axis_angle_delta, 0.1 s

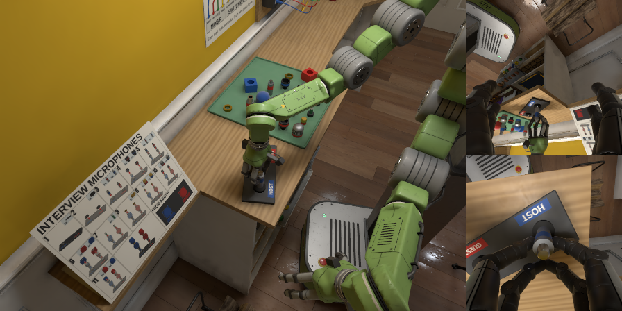R 490 163 77, 0 0 -100, 40 92 0, 18, tips 19 -17 146, 18 17 145, -18 6 146, -18 -3 146. L 304 503 181, 26 -43 -87, 85 52 0, 126, tips 18 74 147, 18 -74 147, -18 -74 147, -18 74 147. Base. Camera 435 830 946, 12 -64 -76, -98 -20 0

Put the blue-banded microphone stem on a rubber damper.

right position: -0.2 -0.3 -0.1; rotation: -0.01 0.01 -1.00 10.0; gripper: 0.3; thumb: -0.1 2.1 -0.9; index: -0.2 -3.1 -1.7; middle: 0.0 -3.0 -1.9; ring: 0.0 3.1 -2.0
left position: 0.0 0.0 0.0
base: 0.0 0.0 0.0
